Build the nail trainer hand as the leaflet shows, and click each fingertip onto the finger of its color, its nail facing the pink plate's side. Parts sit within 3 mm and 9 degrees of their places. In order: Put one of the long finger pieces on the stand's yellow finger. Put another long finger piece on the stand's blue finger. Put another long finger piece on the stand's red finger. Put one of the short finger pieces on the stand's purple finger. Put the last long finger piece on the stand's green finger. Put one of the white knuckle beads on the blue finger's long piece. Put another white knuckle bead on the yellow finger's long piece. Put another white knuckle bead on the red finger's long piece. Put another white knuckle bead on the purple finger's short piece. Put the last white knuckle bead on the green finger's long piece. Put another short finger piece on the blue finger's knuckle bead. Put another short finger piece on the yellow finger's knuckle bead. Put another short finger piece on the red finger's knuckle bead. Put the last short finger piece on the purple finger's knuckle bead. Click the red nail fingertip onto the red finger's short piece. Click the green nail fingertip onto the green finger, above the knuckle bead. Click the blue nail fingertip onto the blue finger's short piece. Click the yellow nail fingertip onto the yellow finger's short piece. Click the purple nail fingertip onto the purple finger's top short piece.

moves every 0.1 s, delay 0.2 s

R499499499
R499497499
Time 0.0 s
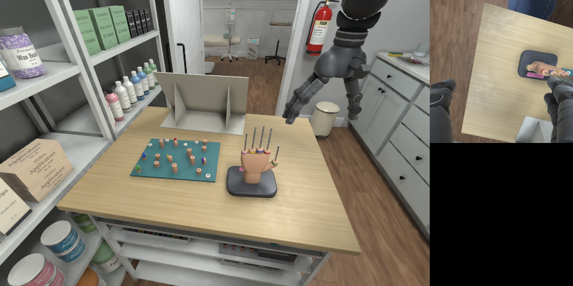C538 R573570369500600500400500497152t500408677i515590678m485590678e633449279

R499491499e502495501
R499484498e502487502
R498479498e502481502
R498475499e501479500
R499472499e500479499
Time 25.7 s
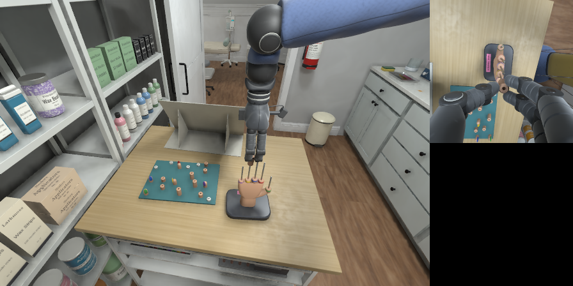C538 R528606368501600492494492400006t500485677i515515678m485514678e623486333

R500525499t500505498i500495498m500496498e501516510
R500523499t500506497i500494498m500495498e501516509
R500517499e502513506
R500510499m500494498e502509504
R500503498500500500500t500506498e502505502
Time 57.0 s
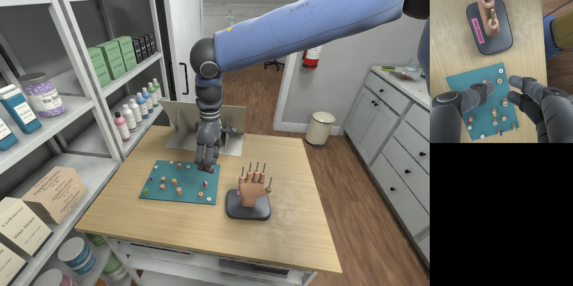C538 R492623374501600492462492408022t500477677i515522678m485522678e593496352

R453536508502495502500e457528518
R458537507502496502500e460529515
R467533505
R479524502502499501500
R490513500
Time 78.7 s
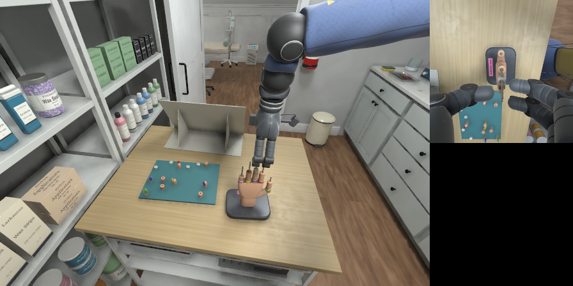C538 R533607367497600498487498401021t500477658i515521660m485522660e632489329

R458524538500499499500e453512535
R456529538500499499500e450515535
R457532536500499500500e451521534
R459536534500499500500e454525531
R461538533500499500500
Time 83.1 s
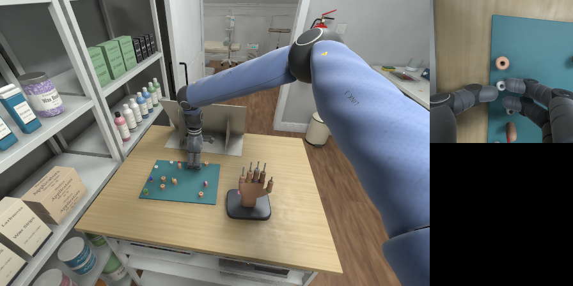C538 R477668420500600494491494401008t500483658i515515660m485513660e557531369

Rt500503499
hold
Rt500503498i500496498m500498499
hold
R500498499m500499500
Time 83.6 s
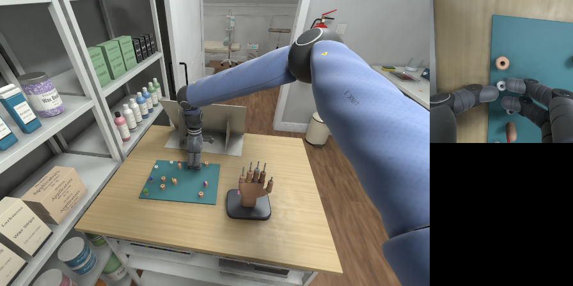C538 R477668421500600494491494401006t500484658i515515660m485511659e557531369

R500497499
R499494499
R499491499
R499488499
R499487499
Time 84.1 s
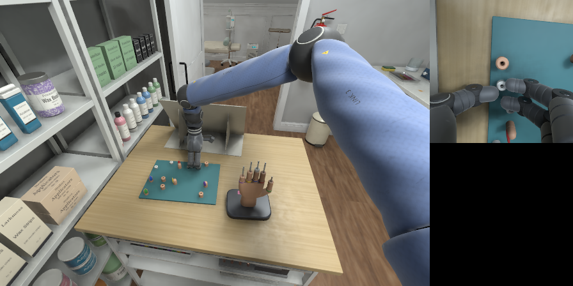C538 R477667420500600494491494401006t500484658i515515660m485510659e557531369

R499489499
hold
hold
hold
R505492493
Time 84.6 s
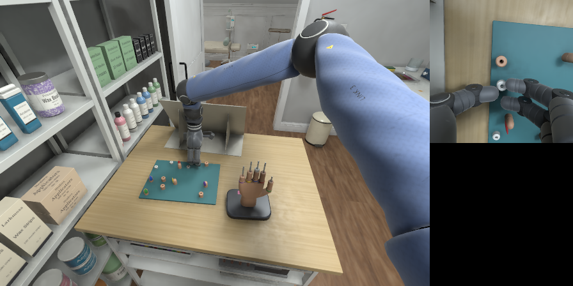C538 R477663421500600494491494401006t500484658i515515660m485510659e558528368

R513484486e517487497
R521474477500499500500e527479494
R525468471500499500500e535475491
R526463469500499500500e538473488
R525461468499498500500e535474487
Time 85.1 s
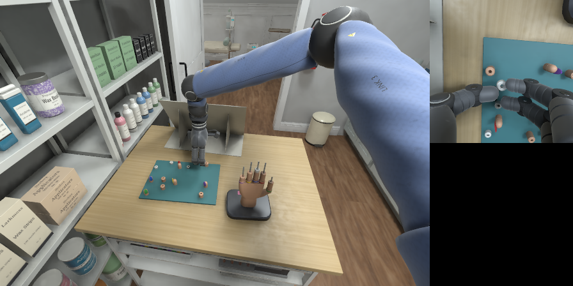C538 R484655413500600494491494401006t500484658i515515660m485510659e566521366

R525460469499497500500e534473485
R526459471499498499500e533472483
R527458471498498499500e533473481
R526458470498497499500e533474479
R525460469499497500500e531476478
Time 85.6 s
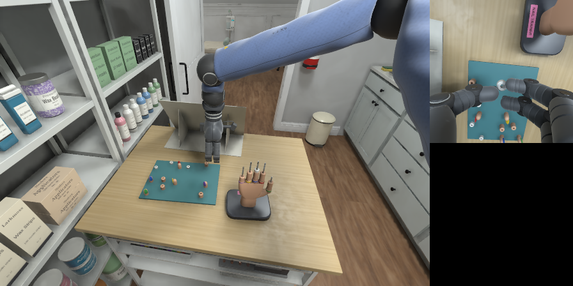C538 R499633397499600495495495400006t500484658i515515660m485510659e588505358

R525461469499498500500
R527462467498498499500
R528465466498498499500
R528470466
R527477466499499499500e531488475
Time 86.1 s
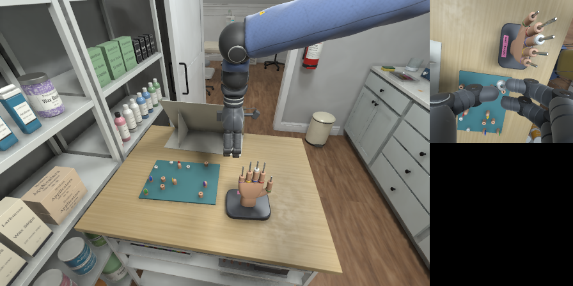C538 R514612380499600495500495400006t500484658i515515660m485510659e607490344

R521486472e524492481
R515493481e517498488
R507497491
R501499497
Rt500503499i500495498
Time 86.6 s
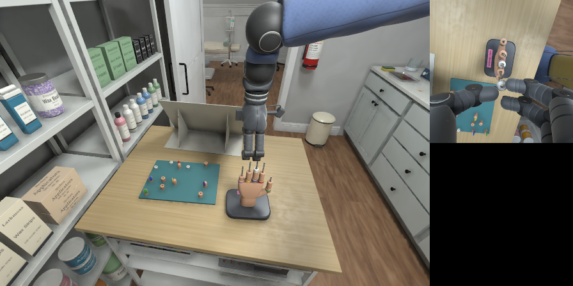C538 R526604367500600495501495400006t500484658i515515660m485510659e622485332

R499499498
hold
hold
R499498498
R499498498
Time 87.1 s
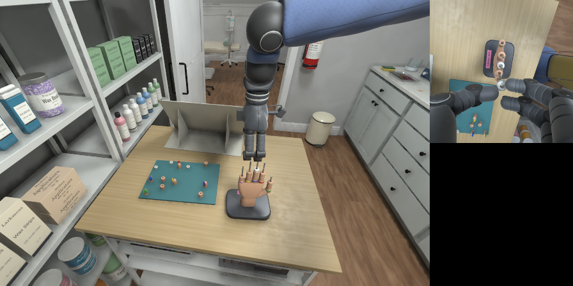C538 R526604366500600494501494400006t500484659i515515660m485510659e623484332

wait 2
R498505500
R497511500500500499500
R497511500
R498507499
R499505498
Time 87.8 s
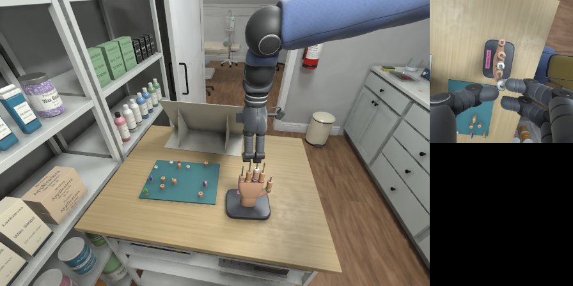C538 R526606366501600494501494400006t500484659i515515660m485510659e622486333

R499505498
R499504498
R499503498
R499503499
R498504499
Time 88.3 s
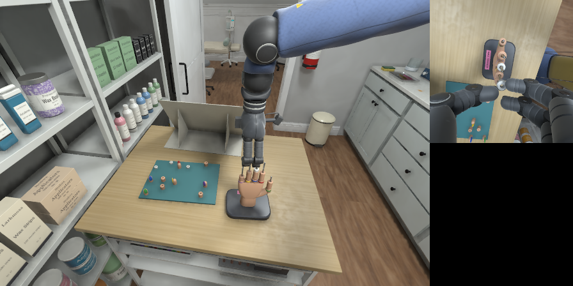C538 R526610366501600494501494400006t500484659i515515660m485510659e621488335

R498509499
R499514498e499508506
R499516498e499508506
R498515498
R499512499
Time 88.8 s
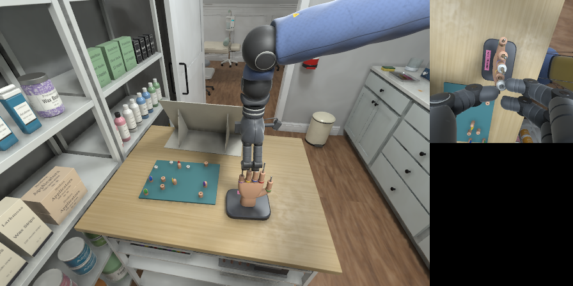C538 R526615366501600494501494400006t500484659i515515660m485510659e621490337

R499508499
R499503499
hold
hold
hold
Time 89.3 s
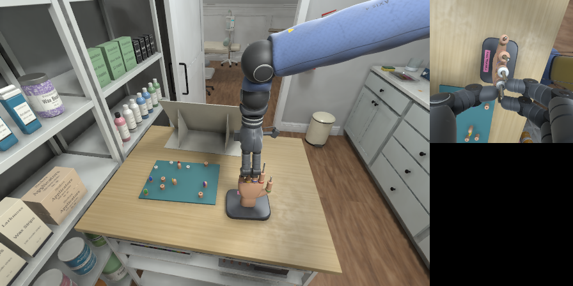C538 R526621366501600494501494400006t500484659i515514660m485510659e620494339

hold
R498499500
hold
hold
Ri500496498
Rt500501500i500499500
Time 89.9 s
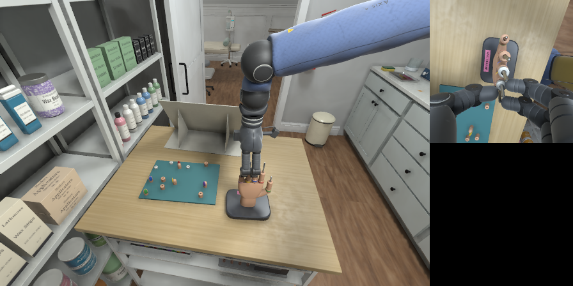C538 R526621366501600494501494400006t500484659i515515660m485511659e620494339

Rt500499500i500501500m500501500
Rt500497500i500502500m500502500
Rt500496500i500504500m500504500
R499499499t500495500i500505500m500505500
Rt500495500i500505500m500508501
Rm500507501
hold
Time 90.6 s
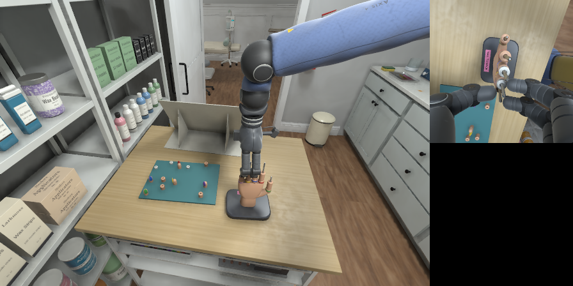C538 R525621366501600494501494400014t500480659i515518660m485514659e620494339

hold
R499497499
R499489499
R499479499
R497468501
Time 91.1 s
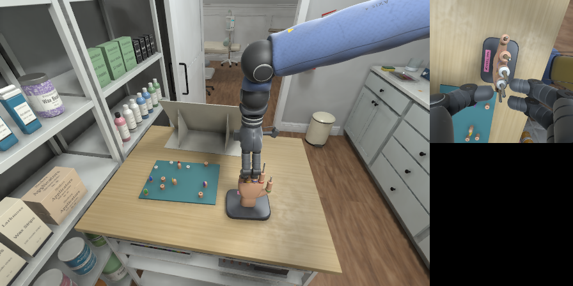C538 R526621366501600494501494400022t500477659i515521661m485521660e620494339

R495460503e499479487
R489464507
R483474513
R477491520
R472507525
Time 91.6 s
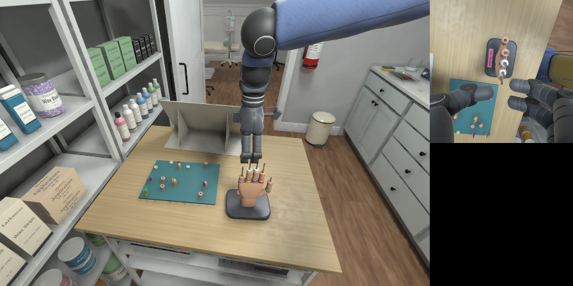C538 R523605369501600495501494400022t500477659i515521661m485521660e619485334

R467522528e466513525
R465531529e462519528
R465536528e463524529
R465538527501500501500e464527528
R466540527e465530526
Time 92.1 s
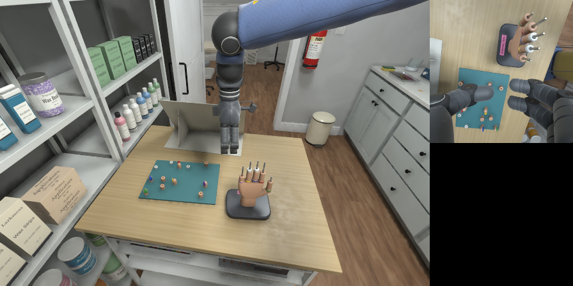C538 R508610383501600493501493400022t500477659i515521661m485521660e601488345

R468541527e465532524
R468542527e463533522
R467542527e462533520
R466542527e461535518
R467540526502500501500e461536516
